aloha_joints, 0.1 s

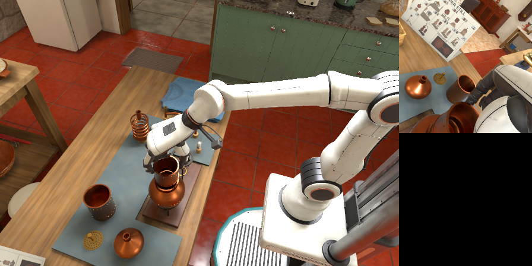R joints -5 -8 117 13 45 -52, 558 119 280, 1 1 -100, 87 50 1, 48, tips 21 18 177, 21 112 178, 9 64 89, -15 60 80, -31 60 72. Torso joints 512. Base. Camera 376 557 998, 12 -65 -75, -96 -27 7
[-0.082, -0.137, 2.043, 0.230, 0.780, -0.907, 0.35, 0.021, 0.018, 0.177, 0.021, 0.112, 0.178, 0.009, 0.064, 0.089, -0.015, 0.060, 0.080, -0.031, 0.060, 0.072, 0.512, 0.000, 0.000, 0.000]

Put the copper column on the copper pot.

[-0.082, -0.135, 2.046, 0.234, 0.775, -0.909, 0.24, 0.023, 0.045, 0.173, 0.024, 0.086, 0.174, 0.009, 0.064, 0.089, -0.015, 0.060, 0.081, -0.031, 0.060, 0.072, 0.512, 0.000, 0.000, 0.000]
